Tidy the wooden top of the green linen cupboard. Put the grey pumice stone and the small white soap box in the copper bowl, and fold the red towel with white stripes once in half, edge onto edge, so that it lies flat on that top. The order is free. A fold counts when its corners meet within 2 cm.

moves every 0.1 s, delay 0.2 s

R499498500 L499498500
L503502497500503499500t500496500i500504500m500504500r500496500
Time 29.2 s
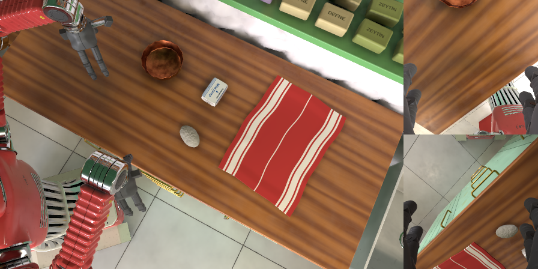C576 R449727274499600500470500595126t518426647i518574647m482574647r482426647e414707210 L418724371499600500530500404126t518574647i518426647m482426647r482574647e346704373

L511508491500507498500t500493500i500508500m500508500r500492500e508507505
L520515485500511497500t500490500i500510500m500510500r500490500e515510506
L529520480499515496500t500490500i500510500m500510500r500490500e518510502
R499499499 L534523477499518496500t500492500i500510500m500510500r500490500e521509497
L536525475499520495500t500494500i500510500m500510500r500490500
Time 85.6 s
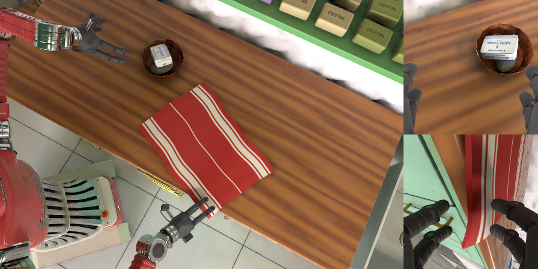C576 R500793259567553552541415533050t519467646i518533646m482533646r482467646e423749157 L423748396551577539561500420126t519574647i518426647m482426647r482574646e327739406

R501496500t500501500i500499500m500498500r500501500
R502493500t500505500i500495500m500495500r500504500
R501492500501500500500
R500492499t500505500i500495500m500495500r500504500
R501492499t500505500i500495500m500495500r500504500
R501491500t500505500i500495500m500495500r500504500
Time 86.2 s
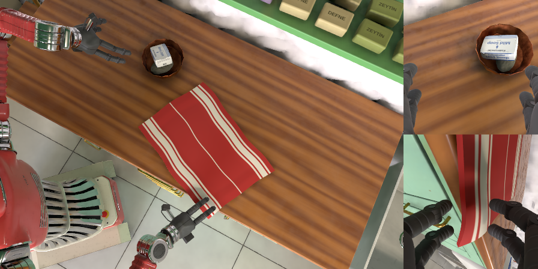C576 R501791259567553552541415533042t519471646i518529646m482529646r482470646e422748157 L423748396551577539561500420126t519574647i518426647m482426647r482574646e327739406

R501491500t500505500i500495500m500495500r500504500
R501492500t500505500i500495500m500495500r500504500
R500495500t500505500i500495500m500495500r500504500
R499497500t500505500i500496500m500495500r500504500
Rt500505500i500496500m500495500r500504500
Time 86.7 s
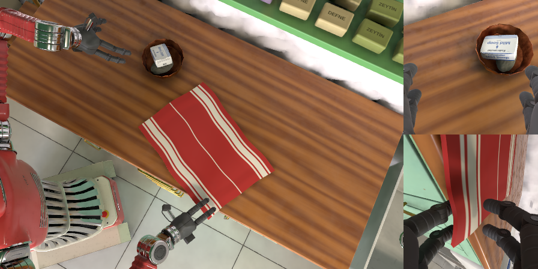C576 R501788259567553552541415533028t519478646i518523646m482522646r482475646e422747158 L423748396551577539561500420126t519574647i518426647m482426647r482574646e327739406

Rt500505500i500496500m500495500r500504500
Rt500506499i500496500m500495500r500504500
Rt500507499i500495500m500495500r500504500
Rt500507499i500495500m500495500r500504500
Rt500507499i500495500m500495500r500504500
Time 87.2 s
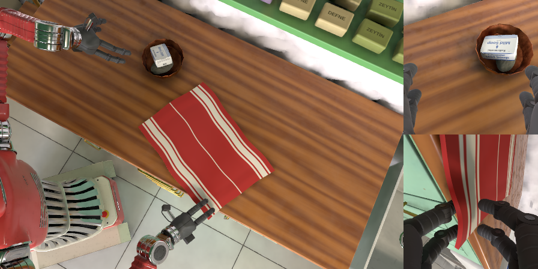C576 R501787259567553552541415533019t518482647i518516646m482515647r482481646e422747157 L423748396551577539561500420126t519574647i518426647m482426647r482574646e327739406

R500497501501500500500t500508499i500495500m500495500r500504500
Rt500508499i500495500m500495500r500504500
Rt500509498i500495500m500495500r500504500
R501495501t500510498i500495500m500495500r500504500
R500493500t500510498i500495500m500494499r500505500
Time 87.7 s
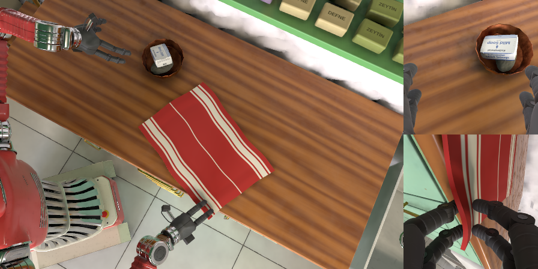C576 R501788259567553552542415533009t518484649i518509647m482508647r482487646e422747157 L423748396551577539561500420126t519574647i518426647m482426647r482574646e327739406

R500492500t500510498i500495500m500493499r500506500
R500493501t501510498i500494500
Rt501511498m500496498r500508499
Rt501512497r500503498
R500496502t500521490i500479488m500476487r500522489
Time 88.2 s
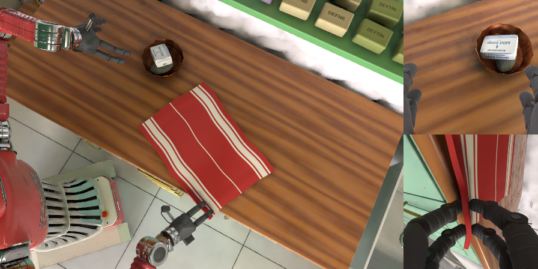C576 R501786258567553552542415533003t518487649i518505648m482507649r482488648e421747157 L423748396551577539561500420126t519574647i518426647m482426647r482574646e327739406

Rt500533481i500462473m500459473r500538476
Rt501542471i500452458m500450458r500548462
Rt501541472i500454459
Ri500454460m500452459
Rt500535477i500457465m500455464r500545467
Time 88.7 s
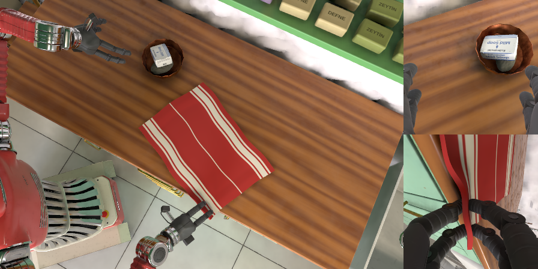C576 R501786258567553553541415533000t518490649i518503647m482505648r482490647e421746157 L423748396551577539561500420126t519574647i518426647m482426647r482574646e327739406

Rt500530483i500463474m500461473r500538476
Rt500523488i500471482m500469481r500530484
Rt500521489i500474485m500472484r500526486
hold
Rt500522489r500527486
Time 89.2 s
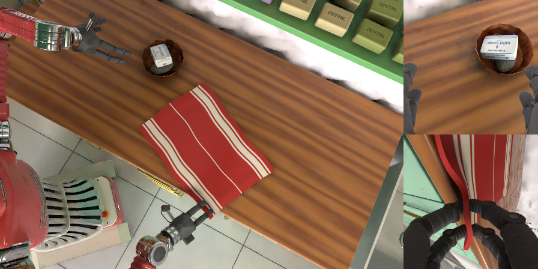C576 R501785259567553552541415533000t518491648i518503647m482505648r482491647e422746157 L423748396551577539561500420126t519574647i518426647m482426647r482574646e327739406

hold
hold
hold
hold
hold
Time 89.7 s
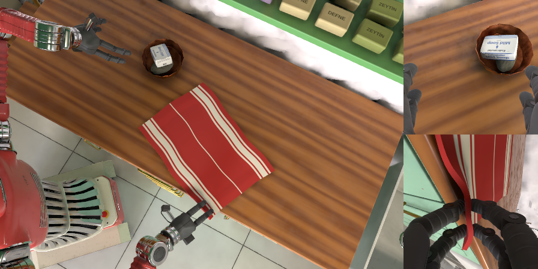C576 R501785259567553552541415532000t519490649i518504648m482505648r482491647e422746157 L423748396551577539561500420126t519574647i518426647m482426647r482574646e327739406

hold
hold
hold
hold
hold
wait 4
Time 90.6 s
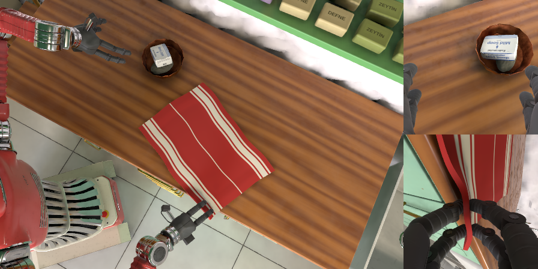C576 R501785259567553552541415532000t519490649i518504648m482505648r482491647e422746157 L423748396551577539561500420126t519574647i518426647m482426647r482574646e327739406

hold
hold
hold
hold
hold
